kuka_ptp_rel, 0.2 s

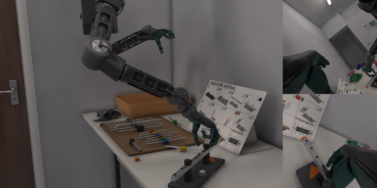R joints -28 45 2 89 29 -27 25, 366 -525 100, 0 -1 -100, 97 -24 0, 35, tips 15 21 124, 24 72 125, 6 72 125, -10 40 66. L joints -19 26 7 135 96 -63 -58, 359 121 459, 25 -66 -71, -24 67 -70, 96, tips 15 12 123, 21 -106 124, 4 -106 125, -13 -107 122. Torso joints 617. Base. Camera -70 -1809 579, 14 97 -20, 99 -15 -4

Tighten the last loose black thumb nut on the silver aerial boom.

R: PTP_REL {A1 0.81, A2 6.81, A3 -6.24, A4 -1.98, A5 12.17, A6 6.38, A7 -10.11}
R: GRIP(35.7)
L: PTP_REL {A1 -0.04, A2 0.07, A3 0.18, A4 0.03, A5 0.11, A6 -0.09, A7 0.03}
